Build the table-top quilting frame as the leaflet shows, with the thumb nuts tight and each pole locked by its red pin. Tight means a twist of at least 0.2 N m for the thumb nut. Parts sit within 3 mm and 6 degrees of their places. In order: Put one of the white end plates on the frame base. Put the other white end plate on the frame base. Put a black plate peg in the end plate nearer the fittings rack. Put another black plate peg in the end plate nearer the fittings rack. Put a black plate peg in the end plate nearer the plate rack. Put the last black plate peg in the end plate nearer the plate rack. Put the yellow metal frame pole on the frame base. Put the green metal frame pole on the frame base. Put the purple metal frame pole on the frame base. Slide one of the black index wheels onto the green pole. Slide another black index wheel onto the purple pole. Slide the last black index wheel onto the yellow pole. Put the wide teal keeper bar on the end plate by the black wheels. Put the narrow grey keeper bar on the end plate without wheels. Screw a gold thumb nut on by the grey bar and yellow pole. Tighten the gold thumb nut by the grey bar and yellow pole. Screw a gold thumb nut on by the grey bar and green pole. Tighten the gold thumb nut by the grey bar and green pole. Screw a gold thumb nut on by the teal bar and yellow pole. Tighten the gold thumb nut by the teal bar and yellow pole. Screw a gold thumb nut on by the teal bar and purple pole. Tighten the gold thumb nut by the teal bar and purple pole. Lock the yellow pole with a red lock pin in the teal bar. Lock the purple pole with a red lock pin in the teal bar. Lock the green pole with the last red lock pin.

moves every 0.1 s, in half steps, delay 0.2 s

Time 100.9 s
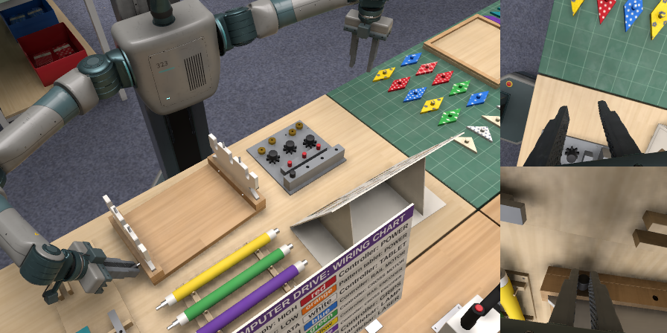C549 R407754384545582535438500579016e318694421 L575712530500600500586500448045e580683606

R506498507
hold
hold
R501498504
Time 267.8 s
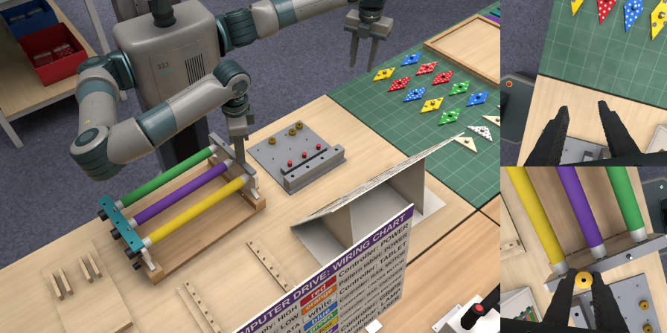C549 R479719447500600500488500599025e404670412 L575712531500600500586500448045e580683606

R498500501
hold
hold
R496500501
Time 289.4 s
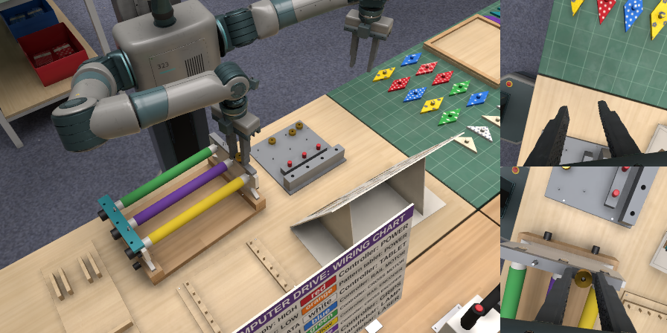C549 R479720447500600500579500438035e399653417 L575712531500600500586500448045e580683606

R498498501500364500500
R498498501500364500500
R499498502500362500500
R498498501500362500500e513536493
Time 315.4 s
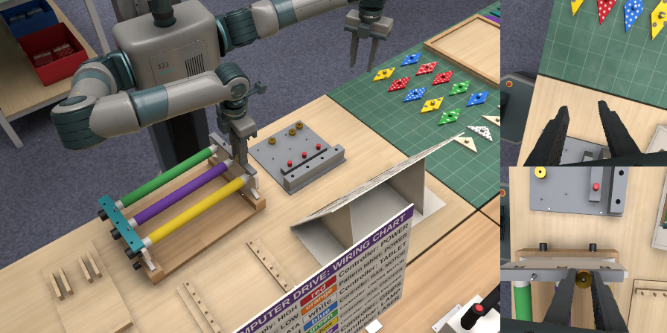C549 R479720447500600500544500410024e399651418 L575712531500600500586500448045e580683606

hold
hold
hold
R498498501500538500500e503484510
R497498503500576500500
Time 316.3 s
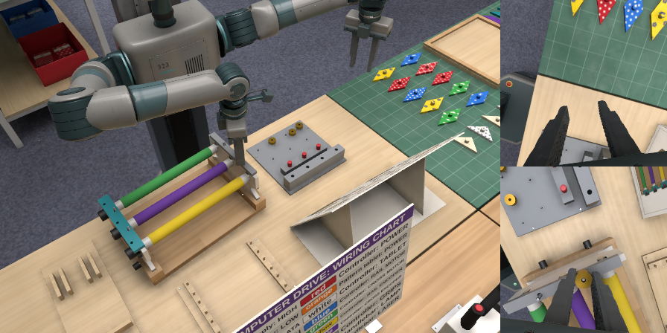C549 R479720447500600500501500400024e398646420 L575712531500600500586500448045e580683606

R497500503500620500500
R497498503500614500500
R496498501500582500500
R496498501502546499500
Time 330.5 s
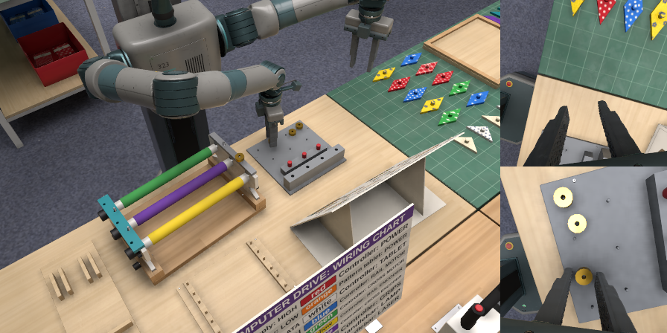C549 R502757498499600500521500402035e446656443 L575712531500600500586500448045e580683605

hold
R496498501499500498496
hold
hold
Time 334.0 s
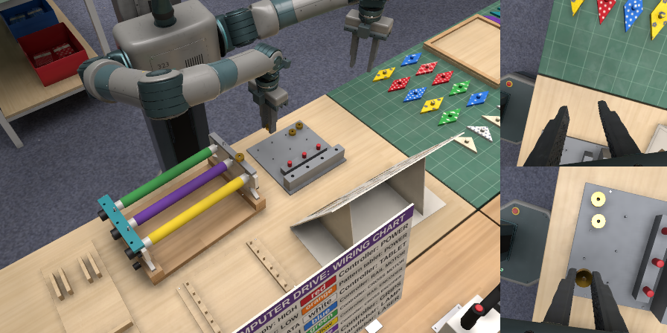C549 R500740496500600500565500424023e440652439 L575712531500600500586500448045e580683605

R491458496498452501500e491494496
R490456494500452500500
R490456492500450500500
R490458492500450500500
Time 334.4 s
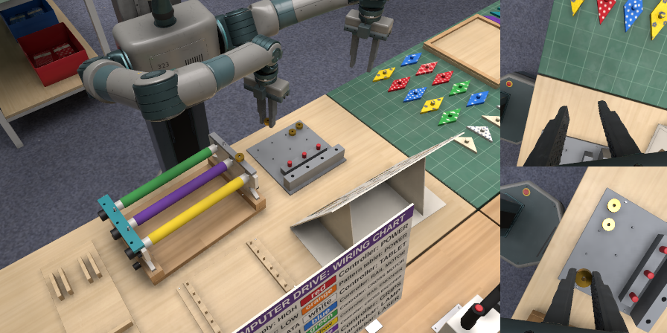C549 R499733495500600500584500445023e438652437 L575712531500600500586500448045e580683605

R487462489500452500500
R484464488500452500500
R479470483500452500500
R475474482500452500500
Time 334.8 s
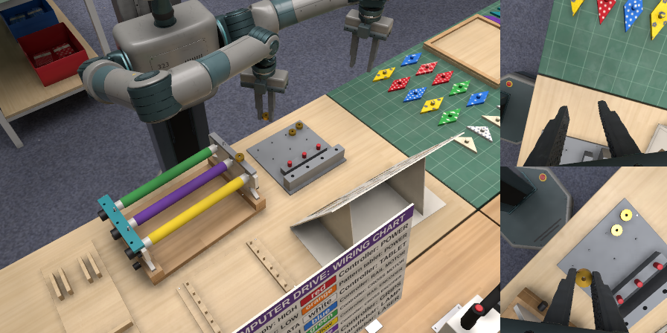C549 R498726493500600500596500471023e435651436 L575712531500600500586500448045e580683605

R474478480498452501500
R474476478498452501500e479504483
R476476477500452500500
R474476478500452500500
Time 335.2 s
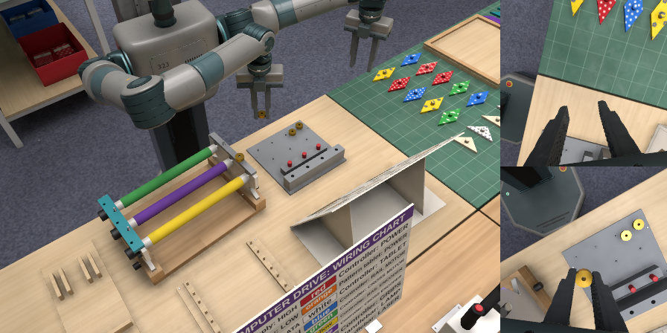C549 R495722490500600500600500499023e432653432 L575712531500600500586500448045e580683605

R474476478500452500500
R474478478500452500500
R474478478500452500500
R476478477500452500500
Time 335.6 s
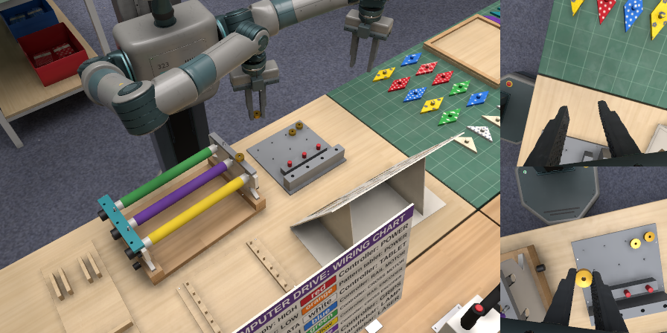C549 R491718486501600500596499526023e428654429 L575712531500600500586500448045e580683605

R474478478498452501500
R474478478498452501500
R474478478499452502500e480508487
R476478477501452502500
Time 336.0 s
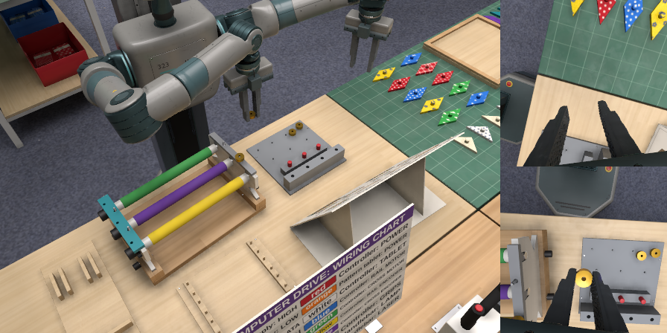C549 R487715483501600500585499552023e424656426 L575712531500600500586500448045e580683605

R473478476500452500500
R474478478500452500500
R474476478500452500500e476500488
R474476480500452500500e469480493
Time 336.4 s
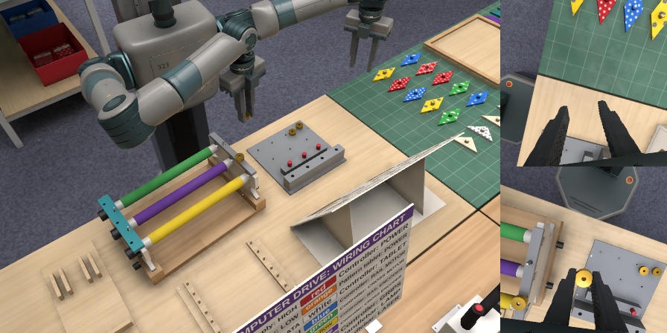C549 R483711479500600500568500574023e420657423 L575712531500600500586500448045e580683605

R474476480500452500500
R474478478498452501500e471486491
R474478478500452500500e466480494
R473478476500452500500e464478495
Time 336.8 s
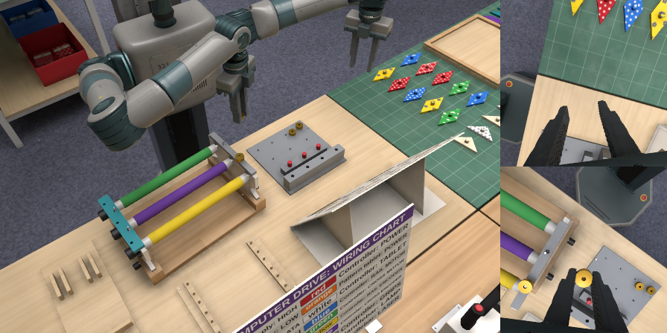C549 R480708475500600500545500589023e415656421 L575712531500600500586500448045e580683605

R473480476500452500500
R473484474500452500500
R470490471498452501500
R469494469500452500500
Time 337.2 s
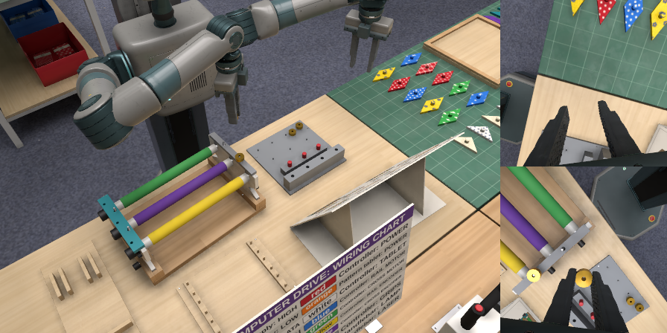C549 R476704471500600500518500598023e409653420 L575712531500600500586500448045e580683605

R469498467498456501500e472526480
R470502471500460500500
R476508477498468501500
R483512484500476500500
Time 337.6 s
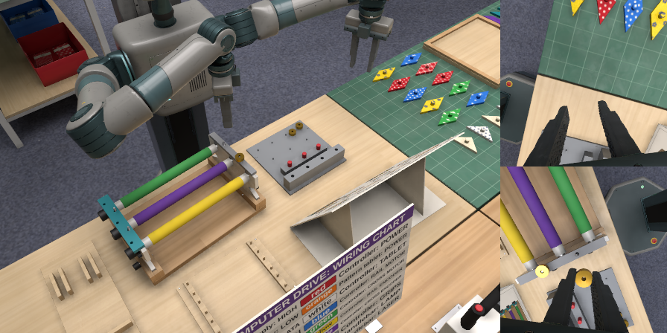C549 R471703466500600500491500600023e405657417 L575712531500600500586500448045e580683605

R489516490500484500500
R492514494
R493510498
hold
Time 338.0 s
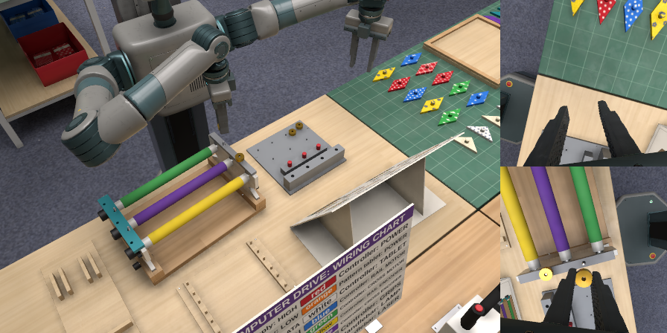C549 R468705462500600500475500597023e402661415 L575712531500600500586500448045e580683606

hold
hold
R498508501
R496518501
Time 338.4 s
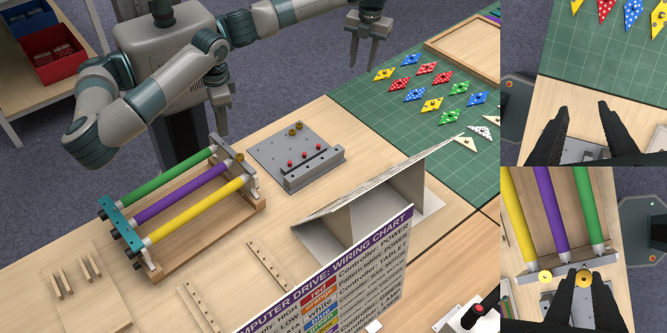C549 R468707462500600500473500596023e402662414 L575712531500600500586500448045e580683606

R497526503500498500500
R497530503
R499526502e501514496
R497524503
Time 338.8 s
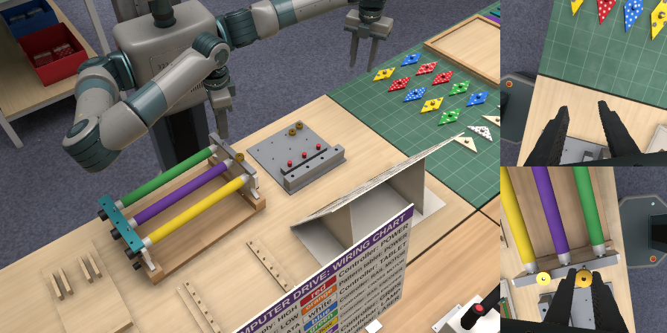C549 R468710462500600500473500596023e402664414 L575712531500600500586500448045e580683605

R497520503
R496520501
R498518501
R499516502
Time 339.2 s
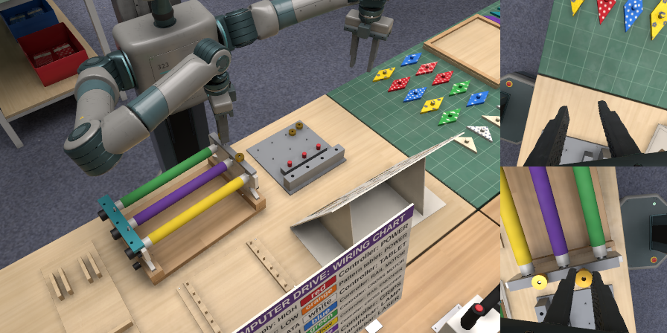C549 R468714462500600500473500596023e402666413 L575712531500600500586500448045e580683606

R497510503
hold
hold
hold
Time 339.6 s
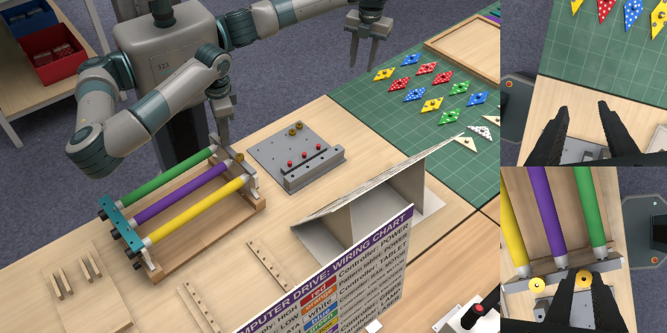C549 R468717462500600500473500596023e402668412 L575712531500600500586500448045e580683606

R498500499
R498504499
R498504499
R498506499
R496504499
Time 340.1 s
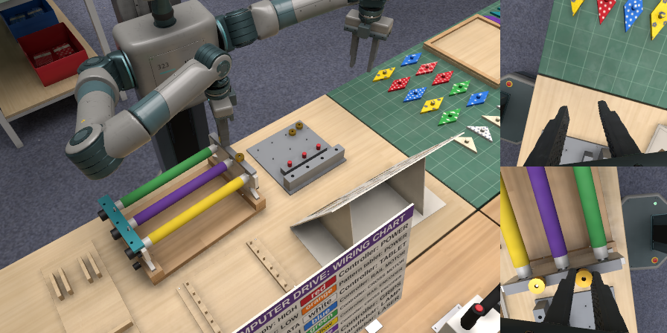C549 R468717462500600500473500596023e402669412 L575712531500600500586500448045e580683606

R496506501
R496506501
R498506501
R498504501
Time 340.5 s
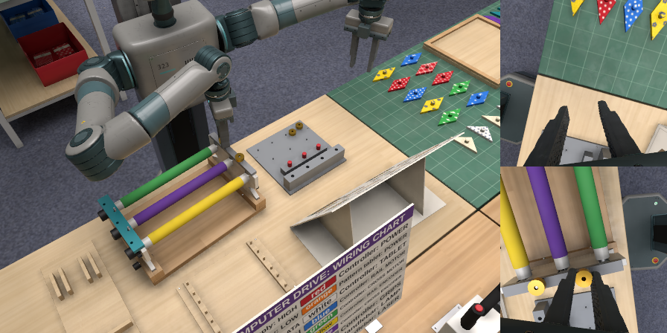C549 R468718462500600500473500596023e402669412 L575712531500600500586500448045e580683606

R498504501
hold
R496500501
hold
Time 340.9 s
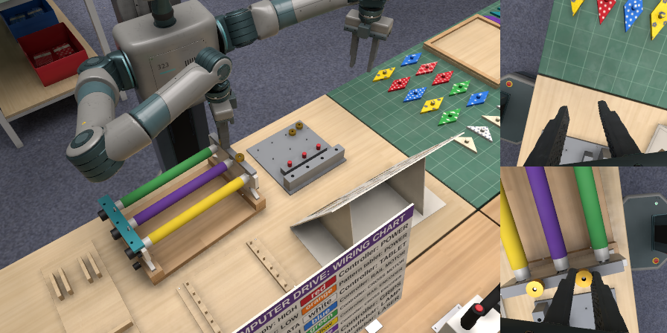C549 R468720462500600500473500596023e402670412 L575712531500600500586500448045e580683606

hold
R498500501500522500500
R498500499500548500500
R498502499500584500500e488474503
R498502499499610498500
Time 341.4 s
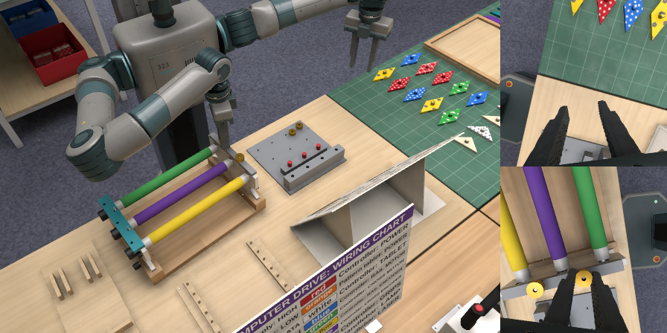C549 R468720462500600500478500598023e402670412 L575712531500600500586500448045e580683606

R498502499499626498500
R496502499500634500500e484458508
R496502499500636500500
R496502499500636500500
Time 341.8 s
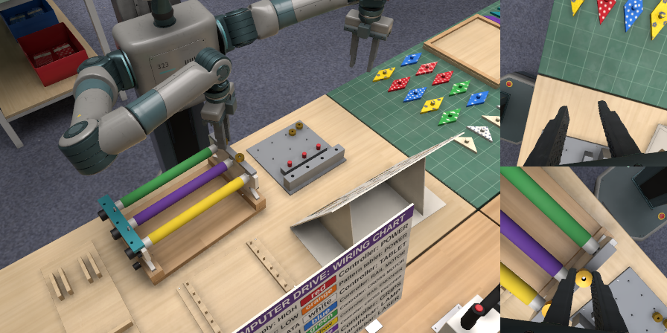C549 R468720462500600500538500592023e400665413 L575712531500600500586500448045e580683606

R496502499500636500500e485454514
R496502499500638500500
R496500499500638500500
R496500501500638500500e486452518
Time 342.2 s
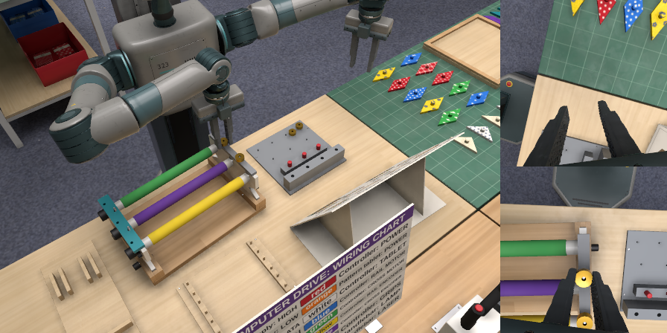C549 R467720461500600500592500539023e397657414 L575712531500600500586500448045e580683606

R496500501500636500500
R496500501500636500500
R496500501500636500500e490448525
R496500501500636500500
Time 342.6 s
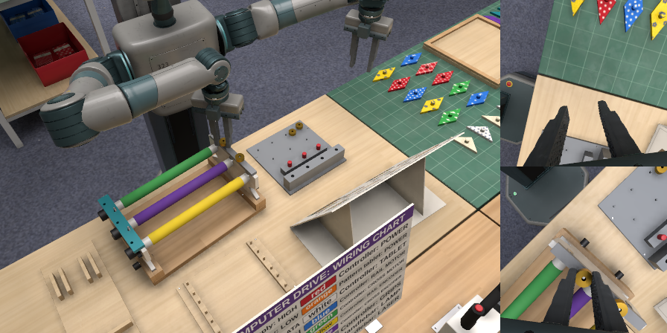C549 R467720461500600500592500462023e394649418 L575712531500600500586500448045e580683605

R497500503500636500500
R497500503500636500500e496444532
R497500503500638500500
R497500503500638500500
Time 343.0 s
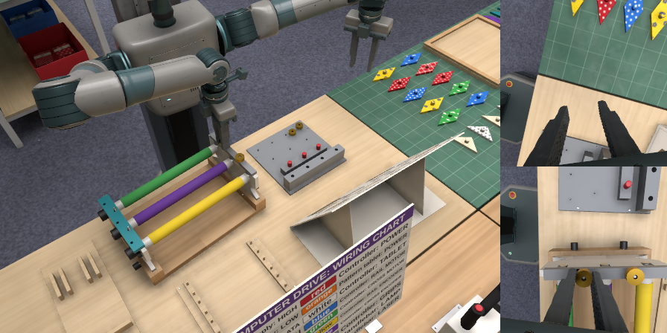C549 R467720462500600500539500408023e392640422 L575712531500600500586500448045e580683605

R499500502500638500500e501444543
R499500502500636500500
R499500502500636500500
R498500501500636500500e508440554
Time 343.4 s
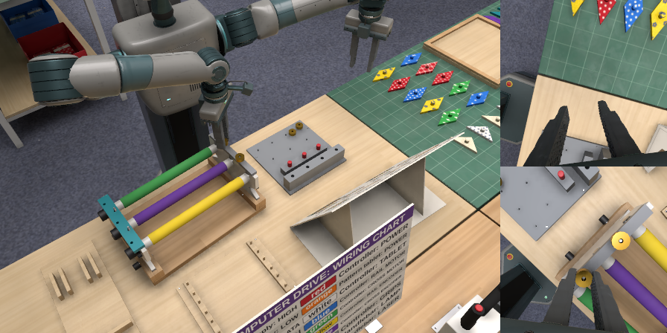C549 R467720462500600500461500408023e392631428 L575712531500600500586500448045e580683606

R498500501500636500500
R498500501500636500500
R498500501500636500500
R498500501500634500500
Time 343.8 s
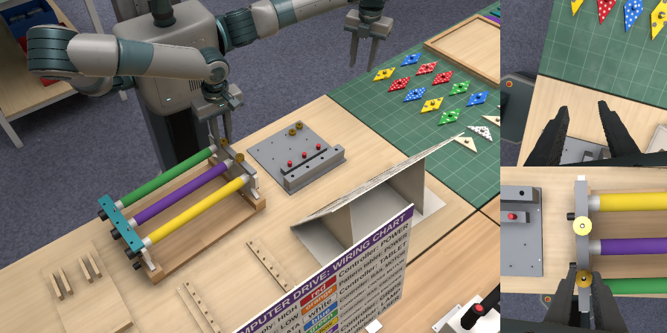C549 R467720462500600500408500462023e392621437 L575712531500600500586500448045e580683605

R498500501500614500500e520452567
R498500501500590500500
R496500501500556500500
hold
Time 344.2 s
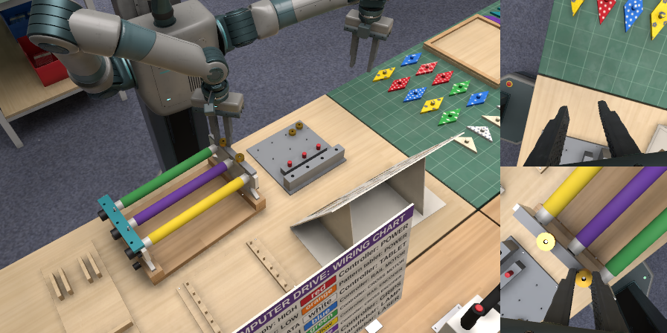C549 R467720462501600500405501533023e393611448 L575712531500600500586500448045e580683605

hold
R496500501
hold
hold
